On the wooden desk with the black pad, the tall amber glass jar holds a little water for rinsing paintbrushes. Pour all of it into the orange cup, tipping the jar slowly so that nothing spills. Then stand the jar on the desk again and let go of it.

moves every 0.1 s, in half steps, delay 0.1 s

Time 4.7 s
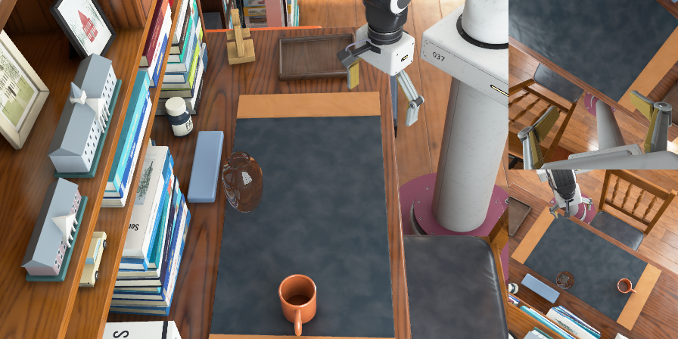C550 R536746495500600500434500575144

hold
R495500497496500503500
R487500495495502506500
R470502494487504513500
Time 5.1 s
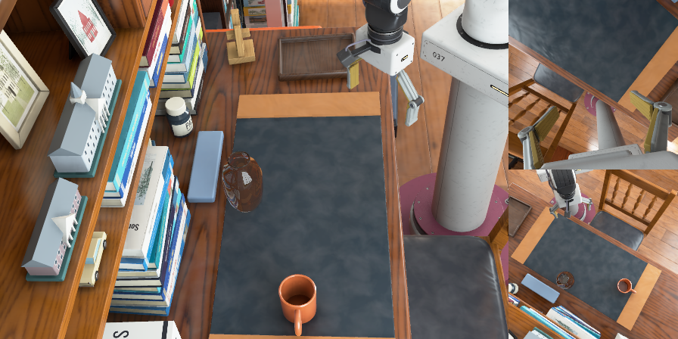C550 R536746495500600500434500575144

R448504487479508523500
R420510480469510534500
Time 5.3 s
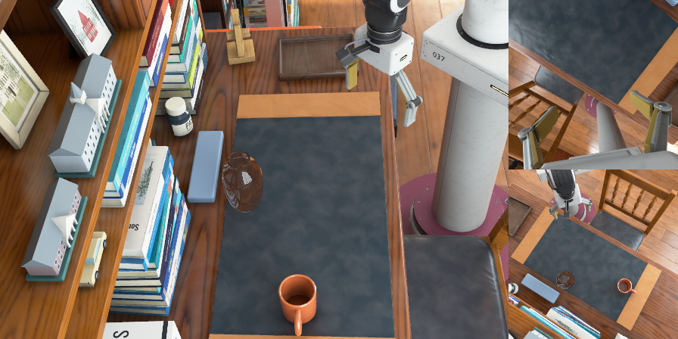C550 R535746495497600498435500576144

R395514472460514543500
R377518469457514550500
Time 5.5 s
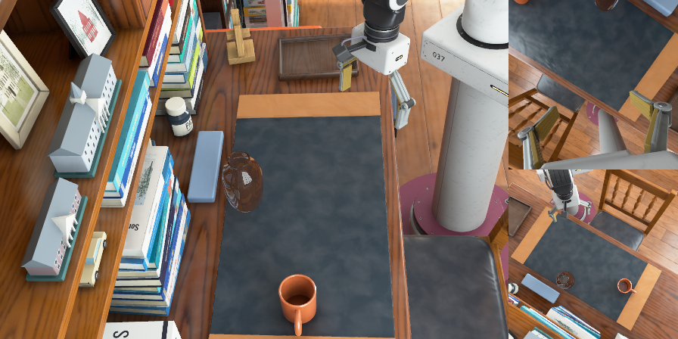C550 R530747493490599491437501577144

R365518470455514553500
R362520471456512556500
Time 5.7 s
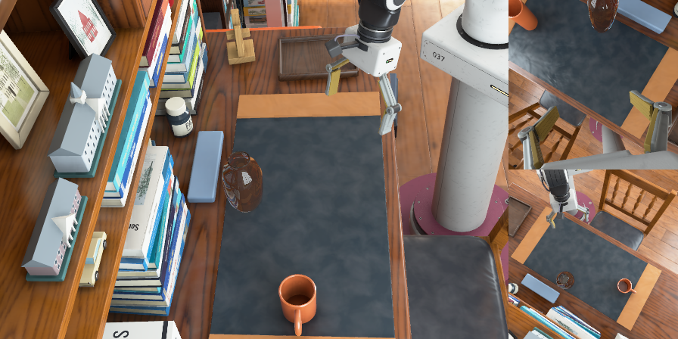C550 R521748491479596481439502580144

R361522473458510557500
R366524473460508556500
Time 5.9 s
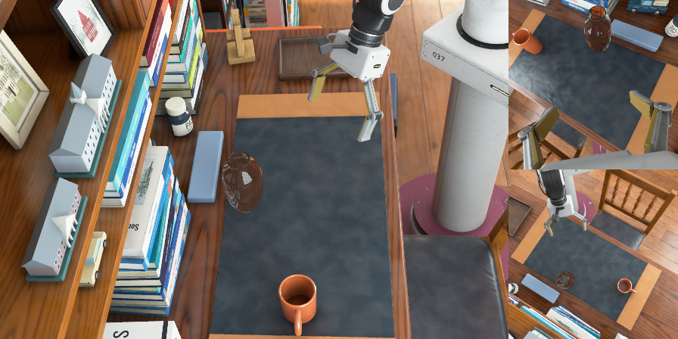C550 R511750489465589472442503581144

R369528472465506556500
R375530468465504556500
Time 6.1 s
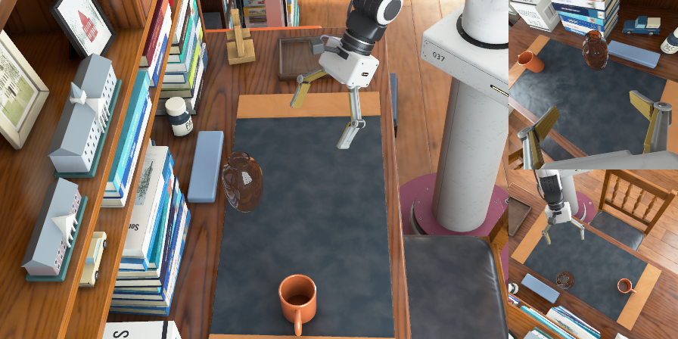C550 R501752486452580464443503582144

R387534465468504555500
R402534464469502552500
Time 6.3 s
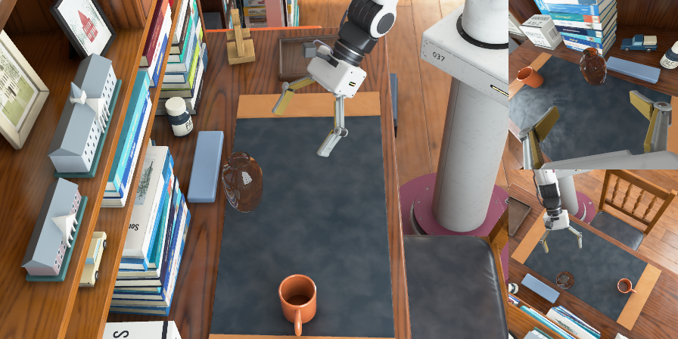C550 R491754484441569458444503583144

R424528468476502544500
R446522475481500533500
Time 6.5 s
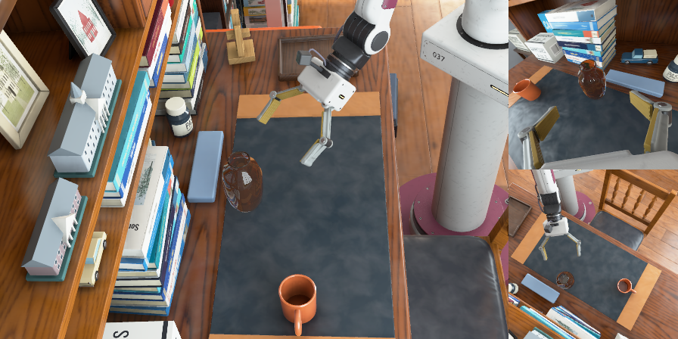C550 R483757481433557453444502583144

R468514484488500523500
R484510492494500512500
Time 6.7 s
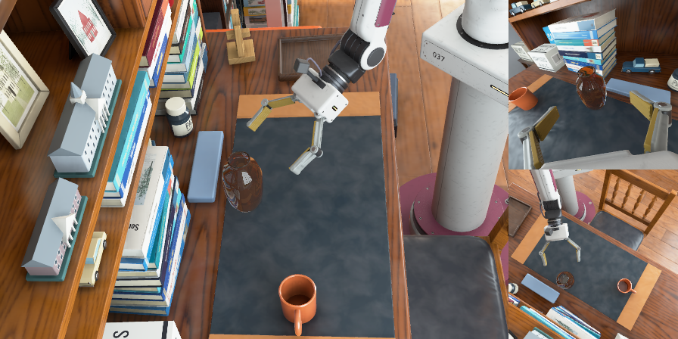C550 R478758479427548451444501583144

hold
hold
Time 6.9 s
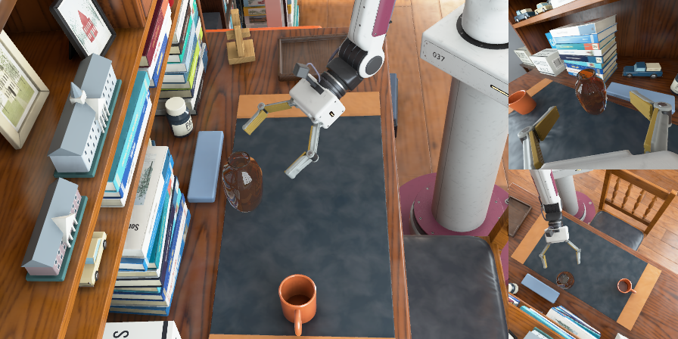C550 R476759478425543450444500583144

hold
hold
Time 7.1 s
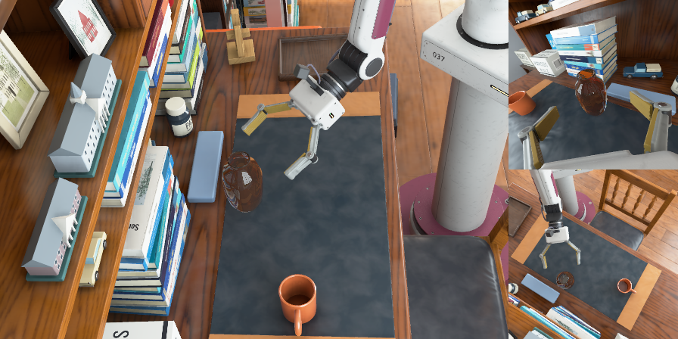C550 R476760478425542449444500583144

R494504495
R488508489
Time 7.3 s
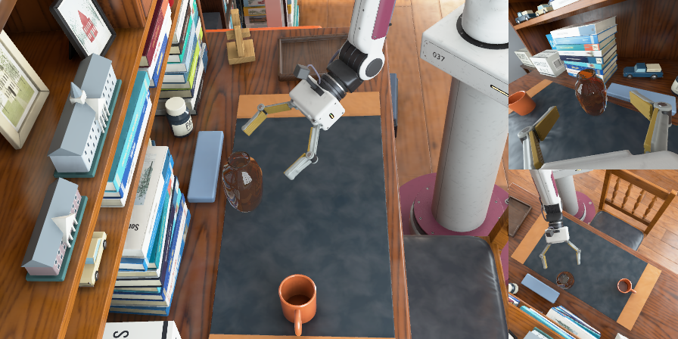C550 R476760478425542449444500583144

R473518478
R460526469
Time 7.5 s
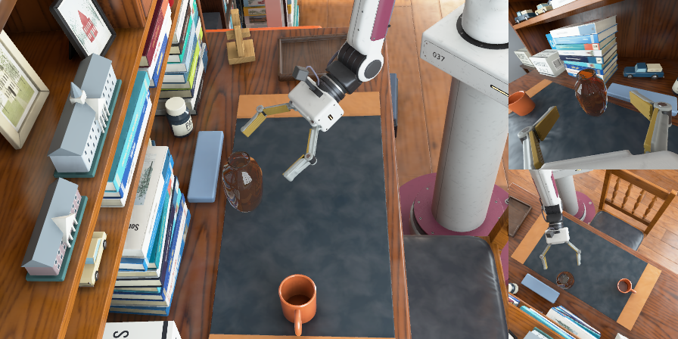C550 R475760477425542449444500583144

R448534460
R444538456
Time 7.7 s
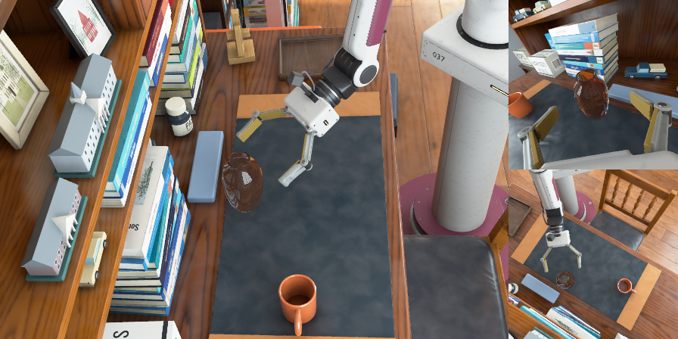C550 R472762475425542449444500583144

R447536460
R453532465500500500466
